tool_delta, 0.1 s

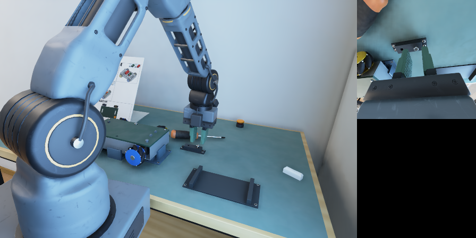R 76 310 654, 0 100 1, 92 0 -38, 24. Base. Camera 362, 1 35 94, 100 -3 0

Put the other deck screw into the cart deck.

R500500502500500500500 B500500500
